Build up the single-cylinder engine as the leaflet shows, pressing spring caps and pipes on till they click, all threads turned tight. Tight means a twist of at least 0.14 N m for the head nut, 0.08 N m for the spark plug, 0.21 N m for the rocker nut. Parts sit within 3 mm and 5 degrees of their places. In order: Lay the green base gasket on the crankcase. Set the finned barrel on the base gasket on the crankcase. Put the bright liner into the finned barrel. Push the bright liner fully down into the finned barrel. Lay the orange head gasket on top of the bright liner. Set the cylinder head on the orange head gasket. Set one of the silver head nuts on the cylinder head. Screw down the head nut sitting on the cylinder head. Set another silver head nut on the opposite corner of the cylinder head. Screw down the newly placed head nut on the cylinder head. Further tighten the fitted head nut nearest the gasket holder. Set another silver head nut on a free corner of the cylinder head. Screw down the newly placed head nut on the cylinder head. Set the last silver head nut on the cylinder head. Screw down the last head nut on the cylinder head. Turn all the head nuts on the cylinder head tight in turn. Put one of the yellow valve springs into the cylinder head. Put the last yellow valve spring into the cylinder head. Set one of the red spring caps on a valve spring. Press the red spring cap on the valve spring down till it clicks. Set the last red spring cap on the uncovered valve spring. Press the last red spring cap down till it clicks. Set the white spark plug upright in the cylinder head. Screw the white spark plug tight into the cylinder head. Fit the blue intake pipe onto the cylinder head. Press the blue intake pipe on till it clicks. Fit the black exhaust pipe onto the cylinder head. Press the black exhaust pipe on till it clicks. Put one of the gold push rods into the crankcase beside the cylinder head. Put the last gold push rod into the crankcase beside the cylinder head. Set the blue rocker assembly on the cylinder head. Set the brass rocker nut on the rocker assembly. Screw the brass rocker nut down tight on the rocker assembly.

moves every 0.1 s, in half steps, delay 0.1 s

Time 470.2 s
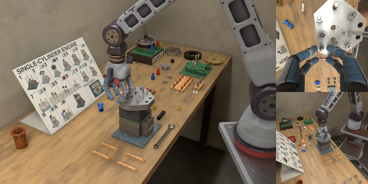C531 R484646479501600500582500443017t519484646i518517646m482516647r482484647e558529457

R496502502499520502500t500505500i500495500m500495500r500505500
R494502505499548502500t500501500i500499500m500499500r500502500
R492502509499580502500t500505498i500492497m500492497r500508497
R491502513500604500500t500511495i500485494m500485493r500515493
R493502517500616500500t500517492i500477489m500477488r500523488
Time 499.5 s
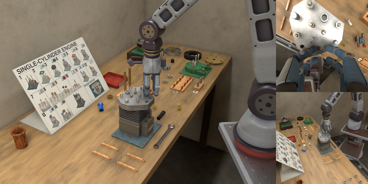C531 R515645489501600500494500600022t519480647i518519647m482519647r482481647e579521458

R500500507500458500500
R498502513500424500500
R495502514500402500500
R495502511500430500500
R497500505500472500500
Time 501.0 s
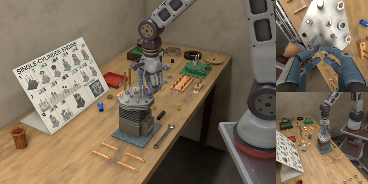C531 R514646492500600500438500579012t519484646i518512647m482509647r482490647e578521459

Rm500495500r500505500
Ri500499500m500497500r500503500
Rt500517493i500474487m500476486r500524486
Rt500533480i500454466m500458464r500543464
Rt500541469i500446446m500450444r500551444
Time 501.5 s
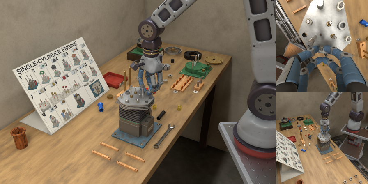C531 R514646492501600500438500579007t519488645i518510646m482505645r482495645e578522459

R500500500500504500500m500451446r500549446
R502498497500528500500i500447447m500451447r500550447
R505498493500552500500m500451448
R505498493500550500500
R503498495500534500500
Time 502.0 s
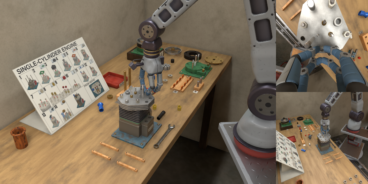C531 R515646491501600500464500593006t517489644i518510645m482504644r482495645e578521458

R501498498500518500500
hold
hold
hold
Rt498525481i500451450
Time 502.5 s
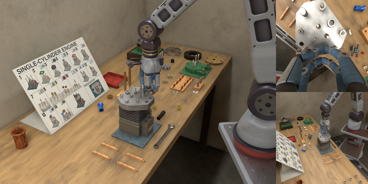C531 R513645491500600500469499595000t521501638i518506644m482504644r482495645e578521458

R514504497
Rt498486509i500508502m500510502r500491502
R513502499499496497500t498482509i500511502m500513502r500487502
Rt498480508i500512502m500515502r500486502
R514506497499496497500t498477508
Rt497474508
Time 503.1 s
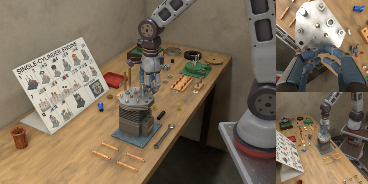C531 R513645491499600501468499595004t521497640i518517647m482517646r482483647e579521458

R515506496t497472508
Rt496470508i500501500
Rt496470507
Rt499500500
Rt500511499
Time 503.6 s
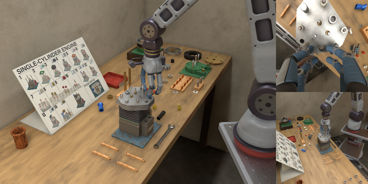C531 R515645491500600500468500595037t517466649i518519647m482519647r482481647e579521458

Rt501514498
hold
Rt501506499
R499500502500494500500
R497502505500462500500
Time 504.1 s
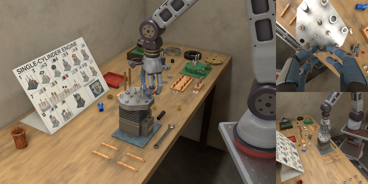C531 R515645491500600500466500594022t519481647i518519647m482519647r482481647e579521458

R494502508500436500500
R495502507500450500500
R498502503500478500500
hold
Rt500499500
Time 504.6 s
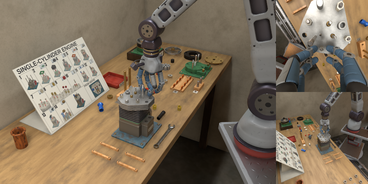C531 R514646492500600500438500578022t519481647i518519647m482519647r482481647e578521459

hold
Rt500502500i500498500m500498500r500502500
Rt500505500i500495500m500495500r500506500
hold
R500504500t500505500i500495500m500495500r500506500
Rt500499500i500495500m500495500r500506500
Rt500498500i500495500m500495500r500506500
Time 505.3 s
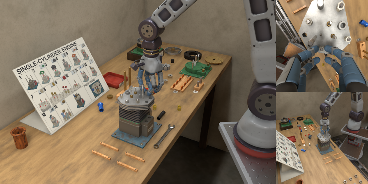C531 R514646492500600500438500578012t519485647i518513647m482513647r482489647e578521459

Ri500495500m500495500r500506500
Ri500499500m500495500r500506500
Rm500495500
Rt500501500i500499500m500497500r500502499
Rt500518492i500474487m500476486r500525485
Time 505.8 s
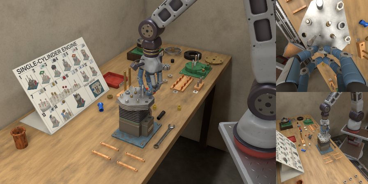C531 R514646492500600500438500579011t519484646i518512647m482508647r482494647e578521459

Rt500534480i500455466m500457464r500544462
R501502498t500542467i500446444m500449443r500552441
Rt500541469i500447446m500450446r500551444
hold
R501500498500502500500
R502500497500516500500
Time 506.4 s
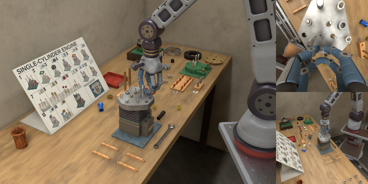C531 R514646492500600500438500579005t519488645i518510645m482505645r482496645e578521459

R503500495498528499500
R503500495498530499500
R502500497500524500500
hold
hold
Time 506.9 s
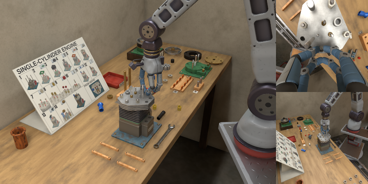C531 R515646491500600500455500589005t518488645i518510645m482505645r482496645e578521458

R501500498498502499500
hold
hold
R502502497500516500500
R503502495500530500500
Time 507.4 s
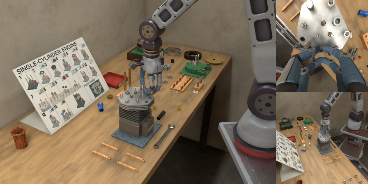C531 R515646491500600500459500591005t518488645i518510645m482505645r482496645e578521458

R503502495500532500500
R502502497498524499500
R502502497498514499500
hold
hold
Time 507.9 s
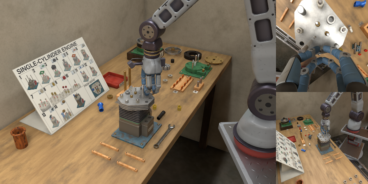C531 R513646490499600500475500597000t521500639i518507644m482505645r482496645e578521458

R516502499499500497500t498527478i500450449m500450447r500551444
Rt497525480
Rt498486508i500503502m500502502r500499501
R516502499t498487508i500506502m500508502r500490501
R517500500499498497500t498484507i500509501m500511501r500487501
R517500500499496497500t497478507i500513501m500512500r500487500
